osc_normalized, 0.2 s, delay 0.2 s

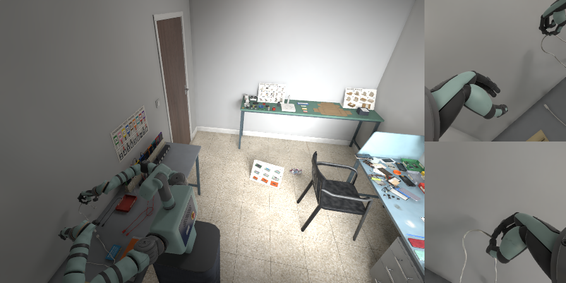R 655 -8 1086, 39 35 -85, 92 -7 39, 0, tips 15 32 91, 17 44 92, 5 37 55. L 502 243 1145, 34 0 -94, -94 -1 -34, 28, tips 13 -19 104, 18 -60 105, 4 -60 106. Base. Camera -353 694 2147, 18 -81 -55, -98 -21 -1

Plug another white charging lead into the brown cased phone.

[-0.001, 0.002, 0.237, 0.000, 0.000, 0.000, 0.99, 0.000, 0.000, 0.000, 0.000, 0.000, 0.000, 0.000, 0.000, 0.000, 0.000, 0.000, 0.000, 0.000, 0.000, 0.000, 0.31, 0.000, 0.000, 0.000, 0.000, 0.000, 0.000, 0.000, 0.000, 0.000, 0.000, 0.000, 0.000]
